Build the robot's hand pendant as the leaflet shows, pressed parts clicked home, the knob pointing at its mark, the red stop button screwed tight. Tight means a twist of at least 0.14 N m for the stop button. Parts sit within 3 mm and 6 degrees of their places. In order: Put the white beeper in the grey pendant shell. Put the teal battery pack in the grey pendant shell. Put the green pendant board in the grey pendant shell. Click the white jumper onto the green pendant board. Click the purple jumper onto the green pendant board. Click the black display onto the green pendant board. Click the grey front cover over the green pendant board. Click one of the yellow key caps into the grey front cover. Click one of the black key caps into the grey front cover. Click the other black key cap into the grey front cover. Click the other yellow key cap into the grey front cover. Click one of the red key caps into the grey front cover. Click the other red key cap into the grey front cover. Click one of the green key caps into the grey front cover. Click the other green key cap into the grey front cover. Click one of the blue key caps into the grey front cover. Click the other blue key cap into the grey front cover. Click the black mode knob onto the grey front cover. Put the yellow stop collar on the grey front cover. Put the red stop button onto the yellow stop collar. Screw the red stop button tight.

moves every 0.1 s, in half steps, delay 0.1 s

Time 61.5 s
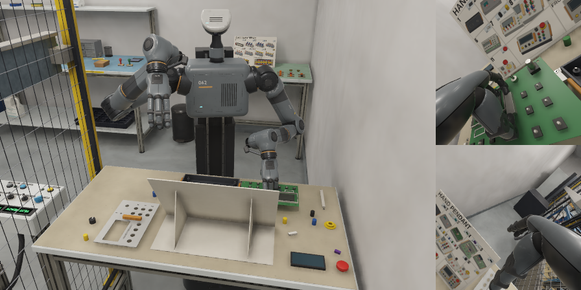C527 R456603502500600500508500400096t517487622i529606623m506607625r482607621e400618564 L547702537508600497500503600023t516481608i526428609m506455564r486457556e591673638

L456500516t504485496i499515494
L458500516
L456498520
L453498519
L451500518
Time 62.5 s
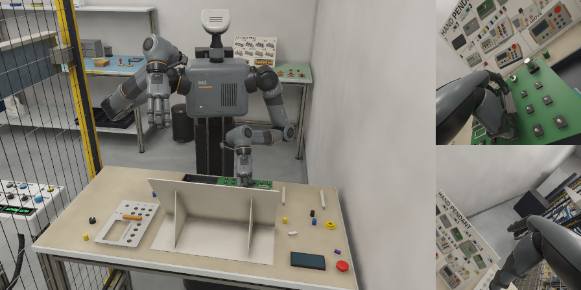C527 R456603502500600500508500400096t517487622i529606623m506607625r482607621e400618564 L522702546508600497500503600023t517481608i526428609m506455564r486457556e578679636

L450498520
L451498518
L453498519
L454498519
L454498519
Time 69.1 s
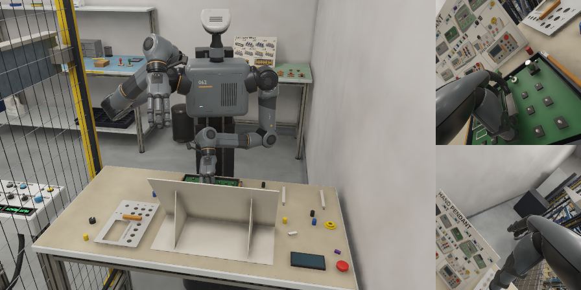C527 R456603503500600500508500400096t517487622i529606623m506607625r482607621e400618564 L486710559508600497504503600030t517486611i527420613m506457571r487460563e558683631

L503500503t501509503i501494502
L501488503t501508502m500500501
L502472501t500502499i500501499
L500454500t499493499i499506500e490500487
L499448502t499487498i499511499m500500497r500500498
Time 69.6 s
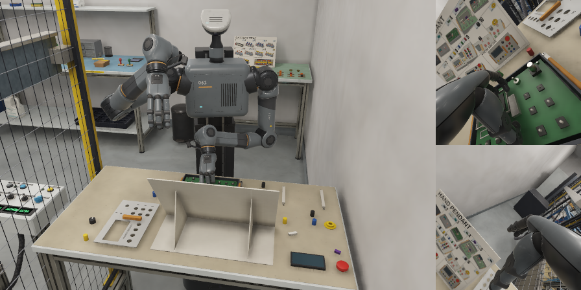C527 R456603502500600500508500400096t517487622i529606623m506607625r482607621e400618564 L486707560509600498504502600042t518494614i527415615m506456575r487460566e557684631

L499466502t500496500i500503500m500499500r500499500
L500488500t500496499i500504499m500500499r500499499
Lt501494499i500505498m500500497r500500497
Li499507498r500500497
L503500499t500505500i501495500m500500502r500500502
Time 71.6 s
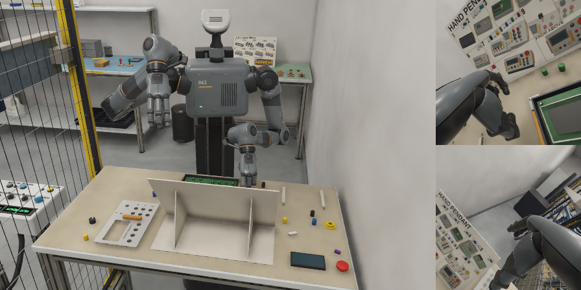C527 R456603502500600500508500400096t517487622i529606623m506607625r482607621e400618564 L526696537500600500492500600023t517481608i526426609m506456575r487460567e572681630

L551504444500490500500t500499500i500501500m500500499
L549504443498490499500t500498500i500502500
L548502445498488499500t500494499i500505499m500500498r500500497
L546502444498488499500t500499500i500501500m500500501r500500499e510490463
L545502441500490500500t500496499i500503499m500500499r500500499
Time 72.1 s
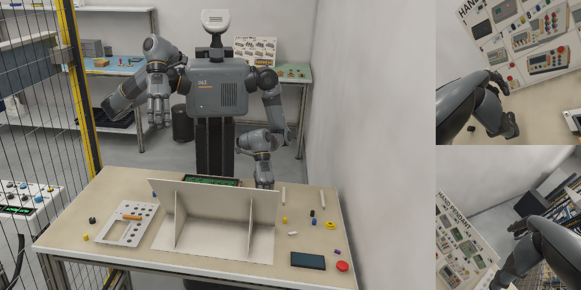C527 R456603502500600500508500400096t517487622i529606623m506607625r482607621e400618564 L540696522499600500482500598019t517478607i526430608m506456574r487460566e573680622

L549504443500490500500t500501501i500499501m500500501r500500502
L549504443498488499500t500499500i500502500r500500501
L547504442498488499500t500496499i499506499m500500498r500500498
L547504442500490500500t500499500i500501500m500500501r500500501
L547504442498490499500t500497500i500502500m500500499r500500499
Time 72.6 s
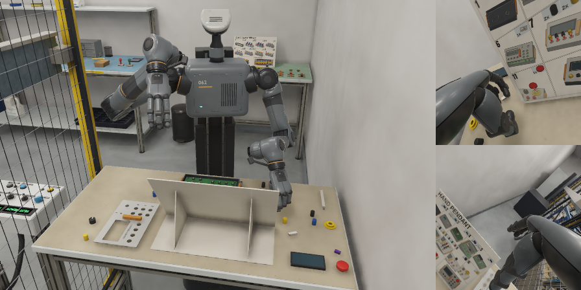C527 R456603502500600500508500400096t517487622i529606623m506607625r482607621e400618564 L554697506499600500472500596014t518475607i526433608m506456574r487460566e575677611

L548506445498490499500t500500501i500499501m500500502r500500502
L542514453498490499500i500501500m500500501r500500501
L532526462498490499500i500499500
L519538476
L511542490i500499501
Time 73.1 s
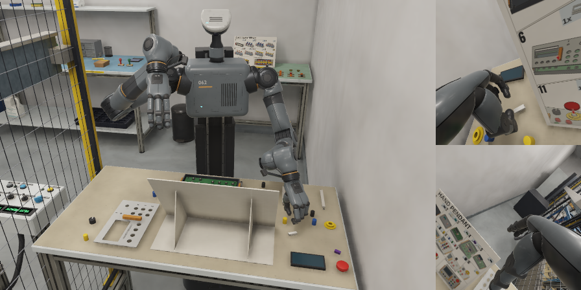C527 R456603502500600500508500400096t517487622i529606623m506607625r482607621e400618564 L565701492499600500463500593012t517474608i526434608m506456575r487460567e575673602

L506534496t500499500
L503520497500500500500
L501508498
L500502500
hold
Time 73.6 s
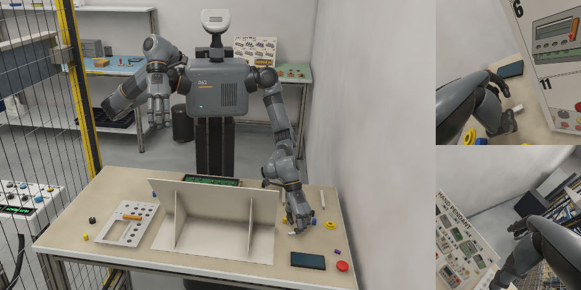C527 R456603502500600500508500400096t517487622i529606623m506607625r482607621e400618564 L567708491499600500463500593012t518473608i526433609m506456575r487460567e575673602

hold
L502502501
L503506499i500501500
L503512499
L502518501
L501520503t500499500i500501500
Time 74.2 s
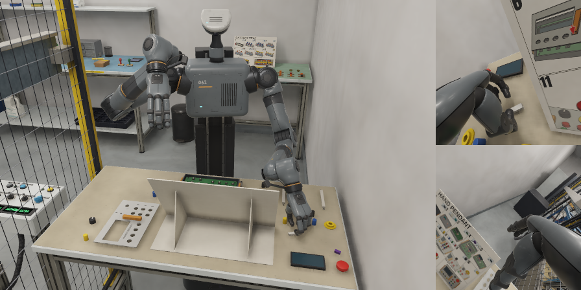C527 R456603502500600500508500400096t517487622i529606623m506607625r482607621e400618564 L568710490499600499463500593011t518473608i526434609m506456575r487460567e575673602

L501522503t500500499
L499520502t500498499i500503499m500500499r500500499
L499516502t500499500i500501500m500500501r500499500
L498510499m500500501r500499500
L498508499i500499500r500500501
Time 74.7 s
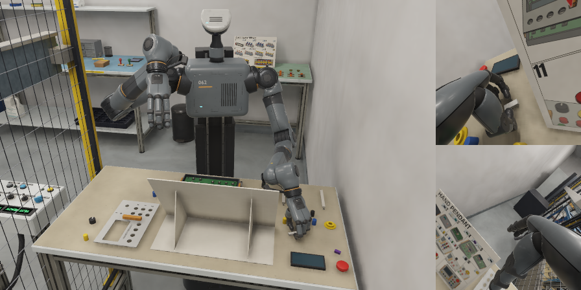C527 R456603502500600500508500400096t517487622i529606623m506607625r482607621e400618564 L568715491499600500463500593009t518472607i525436609m506456575r487459566e574674603

L500502500r500501500
hold
Lt500498500i500503500
Lt500496500i500505500
hold
Lt500497500i500505500
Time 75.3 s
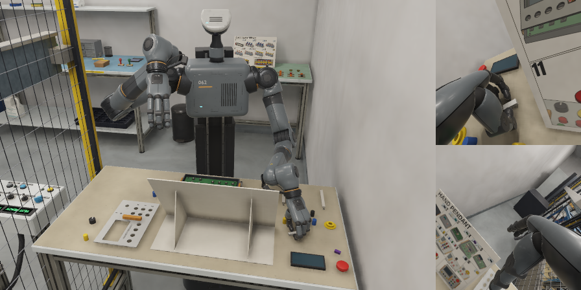C527 R456603502500600500508500400096t517487622i529606623m506607625r482607621e400618564 L567716491499600499463500593006t518470608i525438609m506456575r487460567e574674603

Li500505500
Lt500498500i500505500
Lt500497500i500505500
Lt500500499i500501499m500500499
Lt500498498i500502498m500500498r500500499
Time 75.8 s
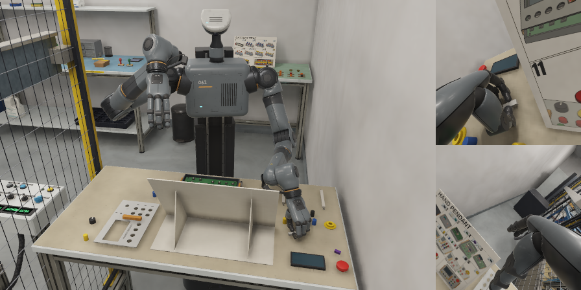C527 R456603502500600500508500400096t517487622i529606623m506607625r482607621e400618564 L567716491499600499463500593000t518467608i525445609m506456575r487460567e574674603

Lt501496497i500503497m500500497r500500497
Lt501496498m500500497
Lt501496499i500504498m500500497r500500497
Lm500500497r500500497
Lm500500497r500500497
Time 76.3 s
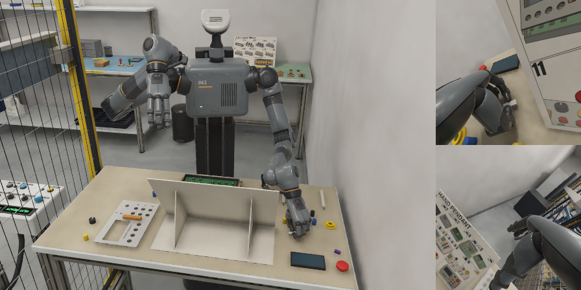C527 R456603502500600500508500400096t517487622i529606623m506607625r482607621e400618564 L568716491499600499463500593000t517466607i525445608m506456572r487460563e574674603

Li500505498m500500497r500500497
hold
Lm500500497r500499497
hold
Lm500500497
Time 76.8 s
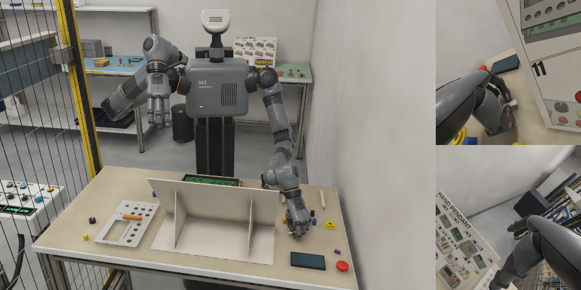C527 R456603502500600500508500400096t517487622i529606623m506607625r482607621e400618564 L568716491499600499463500593000t517466607i525445609m506456567r487460559e574674603

Lr500499499
hold
Lm500499499r500499499
L500496500
L498490499
L498486499
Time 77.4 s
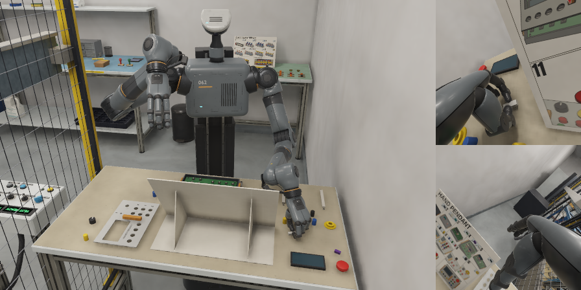C527 R456603502500600500508500400096t517487622i529606623m506607625r482607621e400618564 L567715491499600499463500593000t517466607i525445609m506455564r487458557e574674603

L500484500
L501480498
L500476500
L500464500e511494494
L499454502
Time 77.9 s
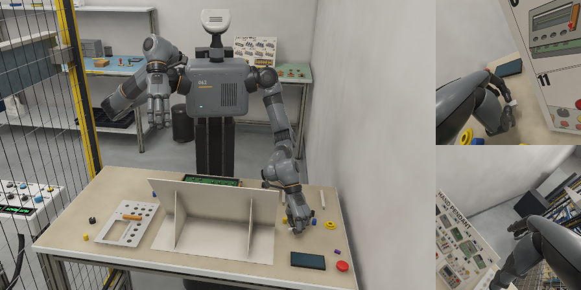C527 R456603502500600500508500400096t517487622i529606623m506607625r482607621e400618564 L567710491499600499463500593000t517466607i525445609m506455564r487458557e574673602

L494452508
L486458518500502500500
L477474532500504500500
L472486544500506500500
L467494551500506500500
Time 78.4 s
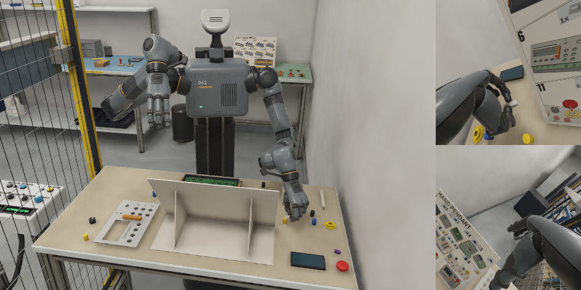C527 R456603502500600500508500400096t517487622i529606623m506607625r482607621e400618564 L564700496499600499464501593000t517466607i525445609m506455564r487458557e576673603

L463494554502506501500
L461496553502506501500
L462496551500506500500
L461498553501506498500
L461498555503506499500
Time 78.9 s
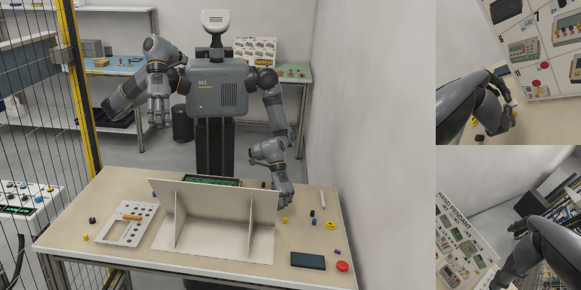C527 R456603502500600500508500400096t517487622i529606623m506607625r482607621e400618564 L553698510500600499470501595000t517466607i525445609m506455564r487458557e575678614

L461498553502506501500
L464498552e500506535
L464498552500504500500
L464498552502506501500
L465498550502508501500
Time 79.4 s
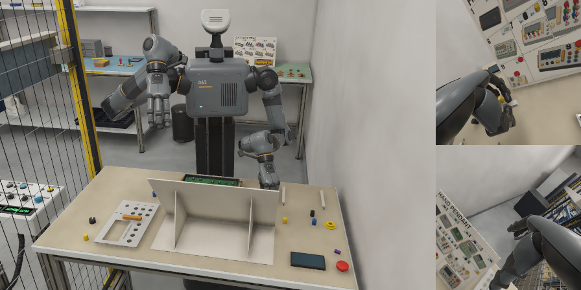C527 R456603502500600500508500400096t517487622i529606623m506607625r482607621e400618564 L543698524500600499474501597000t517466607i525445609m506455564r487458557e574680624

L465498550500506500500
L463498549500506500500
L459500548502508501500
L456502546502508501500
L454504545500508500500
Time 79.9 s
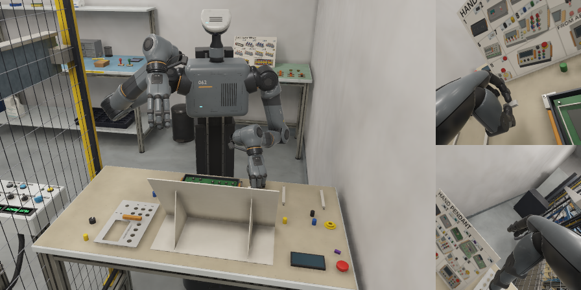C527 R456603502500600500508500400096t517487622i529606623m506607625r482607621e400618564 L533697537499600499481501598000t517466607i525445609m506455564r487458557e573681633

L451506546500508500500
L452506545502508501500
L455504543502508501500
L457504544500508500500e498500514
L457506544500506500500
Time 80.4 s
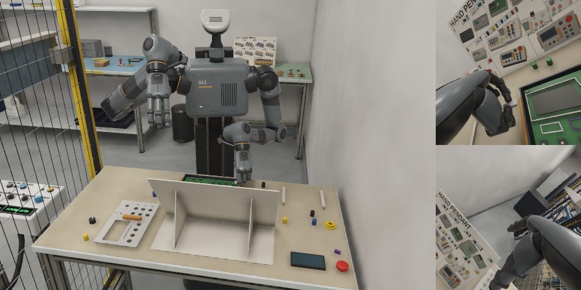C527 R456603502500600500508500400096t517487622i529606623m506607625r482607621e400618564 L520698549499600499488501599000t517466607i525445609m506455564r487458557e570681640

L458508545500506500500
L464514541502506501500
L473522532502506501500
L483534519
L492540508500502500500
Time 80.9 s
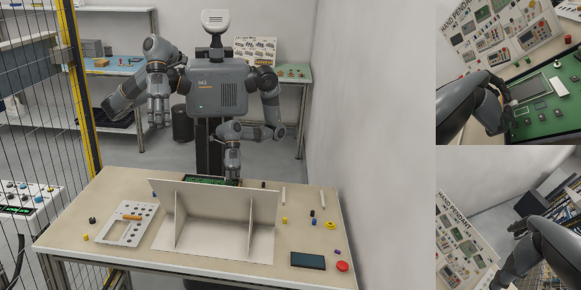C527 R456603502500600500508500400096t517487622i529606623m506607625r482607621e400618564 L510703560499600500493500600000t517466607i525446609m506455564r487458557e570681645

L499532502
L502518501
L503506499
hold
L500500500
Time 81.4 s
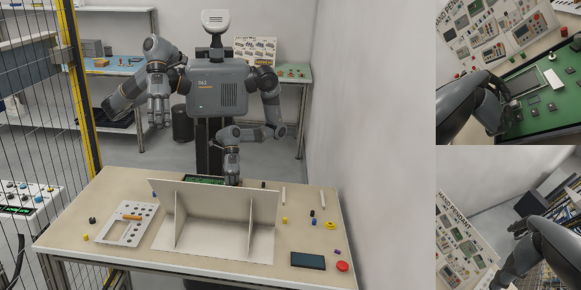C527 R456603502500600500508500400096t517487622i529606623m506607625r482607621e400618564 L510709560499600500494500600000t517466607i525446609m506455564r487458557e571681647

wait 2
L500502500
hold
L500502500
L500504500
L501506503
L501504503
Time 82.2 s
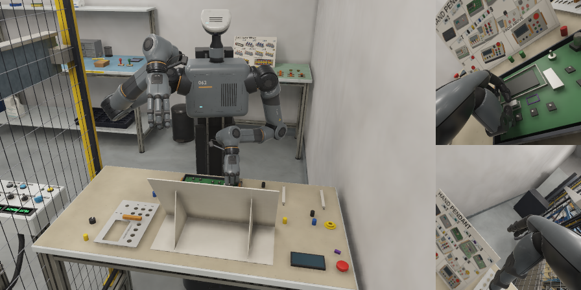C527 R456603502500600500508500400096t517487622i529606623m506607625r482607621e400618564 L510709560499600500494500600000t517466607i525446609m506455564r487458557e571681647

hold
hold
L502500501
hold
L500500500
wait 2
L500502500
L499502497
L499504497
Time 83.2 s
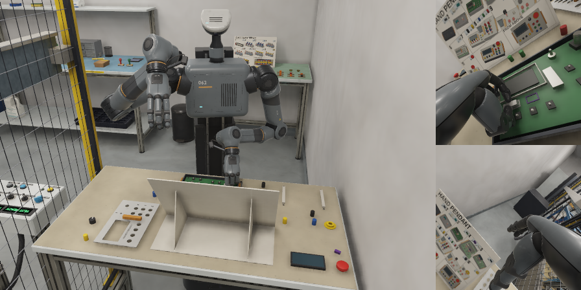C527 R456603502500600500508500400096t517487622i529606623m506607625r482607621e400618564 L510710560499600500494500600000t517466607i525445609m506455564r487458557e572680648

L500506500
L500508500
hold
L500508500
hold
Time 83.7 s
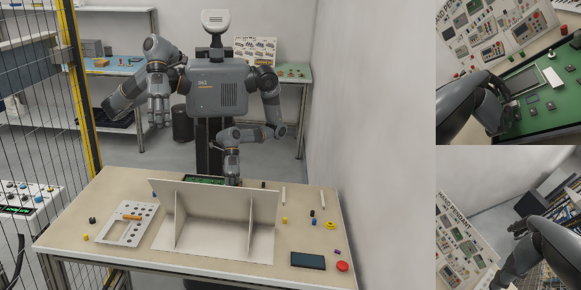C527 R456603502500600500508500400096t517487622i529606623m506607625r482607621e400618564 L510710560499600499494501600000t517467607i525446608m506455564r487458557e571680647

hold
L501506503
L501504503
hold
hold
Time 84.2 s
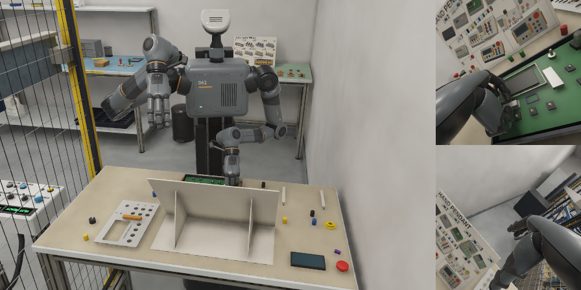C527 R456603502500600500508500400096t517487622i529606623m506607625r482607621e400618564 L510710560499600499494501600000t517467607i525446608m506455564r487458557e572680648

hold
L499500502500502500500
L499498502
hold
hold
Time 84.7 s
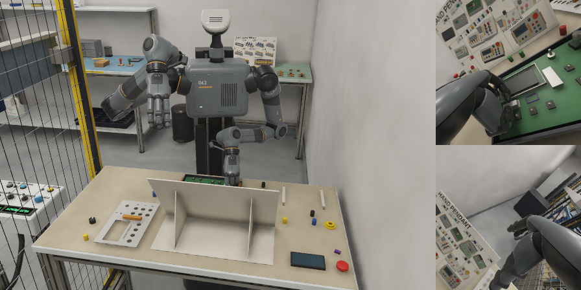C527 R456603502500600500508500400096t517487622i529606623m506607625r482607621e400618564 L510710560499600499495501600000t517467607i525446609m506455564r487458557e572680648

hold
L500502500
L500504500
L500506500
hold
hold
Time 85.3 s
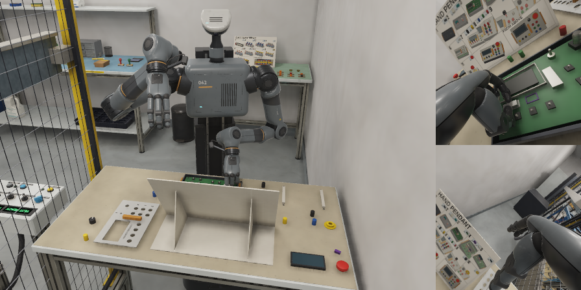C527 R456603502500600500508500400096t517487622i529606623m506607625r482607621e400618564 L510710560499600499495501600000t517467607i525446609m506455564r487458557e572680648

L500504500
L500502500t501497499r500499500e505498493
Lt500499500i500501500r500499500
Lt500501500i500499500r500501500
Lt500501500i500498500r500501500
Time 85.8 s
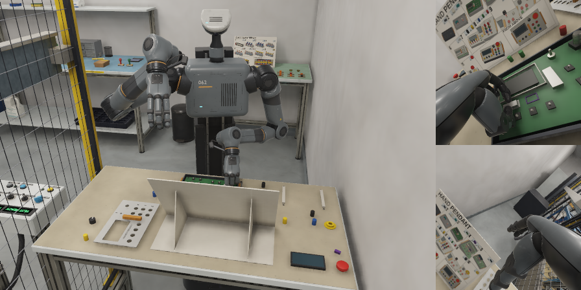C527 R456603502500600500508500400096t517487622i529606623m506607625r482607621e400618564 L510710560499600499495501600000t517467608i525446609m506455564r486457557e573680647

Lt500502500i500497500
Lt500503500i500497501
Lt500506500i501491501m500500502r500500502
L500500500t500504500i501488501m500501505r500501505
Lt500501500i501488501m500500506r500502506
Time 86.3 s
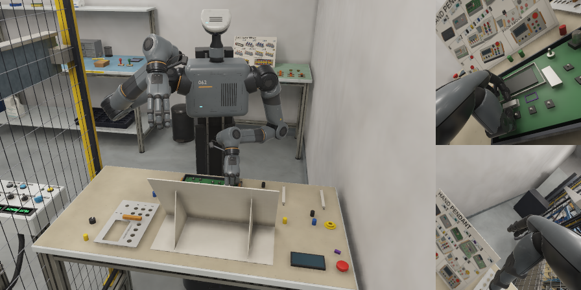C527 R456603502500600500508500400096t517487622i529606623m506607625r482607621e400618564 L510711560499600499495501600007t517472607i525442607m506455565r487458558e573680647

Li501489502m500500506r500501506
L500498496500500500500i501490503m500500506r500500505
L500492496i501490504
L500490500r500500502
L499484502i500500501m500500501
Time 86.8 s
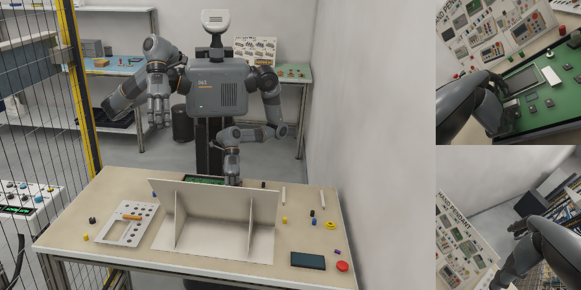C527 R456603502500600500508500400096t517487622i529606623m506607625r482607621e400618564 L510710560499600499495501600013t517472607i526430610m506456574r487459566e573680647

L499484502i499505499
L500490500i499506499
hold
hold
hold
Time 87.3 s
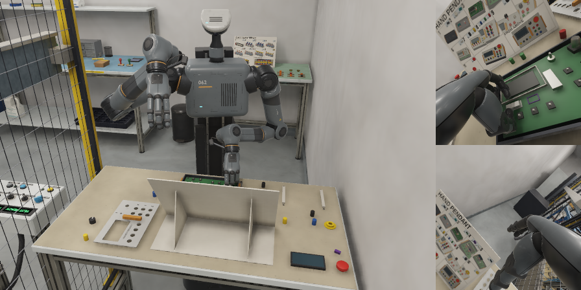C527 R456603502500600500508500400096t517487622i529606623m506607625r482607621e400618564 L510707561499600499495501600010t517472607i526435609m506456574r487460566e572680647

L501500498i500503500
L502502496t500495500i499505500
Lt500492500i499505500
Lt500497500i499505500
Lt500499500
Lt500499500
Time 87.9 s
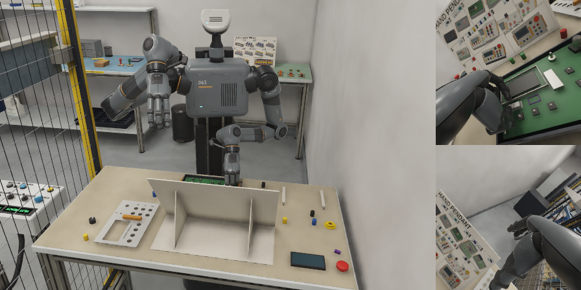C527 R456603502500600500508500400096t517487622i529606623m506607625r482607621e400618564 L510707560499600499495500600001t517466608i525441609m506456574r487460566e572680646

Lt500498500
Lt501500499i500502499
Lt501496498i500505497m500500498r500500498
Lt500499500i500501500m500500501r500500501
L500504500t500497499i500502499m500500499r500500499
L500508500t499500501i500497501m500500501r500500501
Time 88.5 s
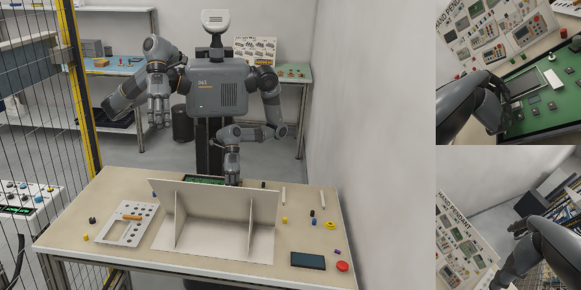C527 R456603502500600500508500400096t517487622i529606623m506607625r482607621e400618564 L510707560499600499495501600000t518464606i525446607m506456574r487460566e572680646

L500510500i500498501
L499510502
L500510500
L500512500
L500512500t500501501
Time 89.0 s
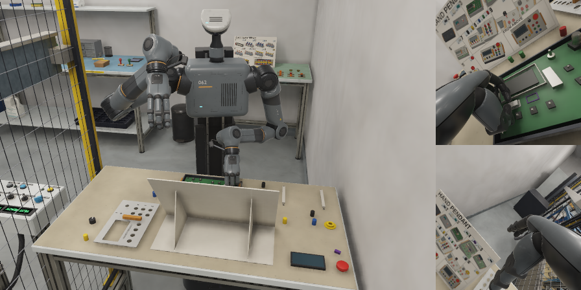C527 R456603502500600500508500400096t517487622i529606623m506607625r482607621e400618564 L510710560499600499495501600000t517463607i525443609m506456575r487460567e572680647

L500514500
Lt501502503
hold
Lt501503504
hold
Lt500504505
L500506500
L500500500t500502504i500503500
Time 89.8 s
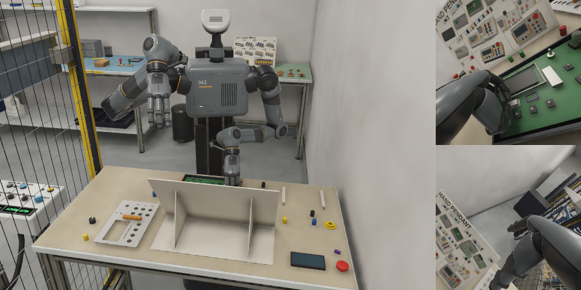C527 R456603503500600500508500400096t517487622i529606623m506607625r482607621e400618564 L510710560499600499495501600000t517463605i525443609m506456575r487460567e572680647

L498496504t500498502i500501500
L498494505t500497501
L499496506t500496500i500500499
Lt500497498i500504498
L500502500t501490493i499512493m500500498r500500498
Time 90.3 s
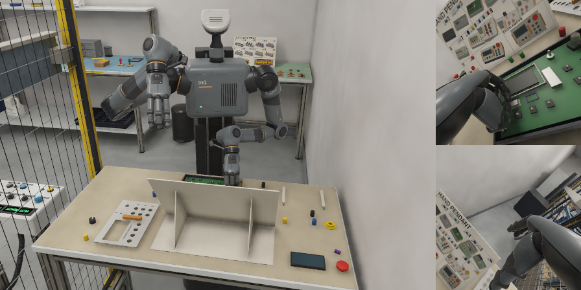C527 R456603502500600500508500400096t517487622i529606623m506607625r482607621e400618564 L510709561499600500495500600000t518460608i525444609m506456575r487460567e572680647

L499508497t503484489i499517488m500500497r500500497
L501510498t504483489i499517488m500500497r500500497
L502508501t504484490i499516489m500500497r500500497
L501508503t505484490m500500497r500500497
L501512503m500500497r500500497
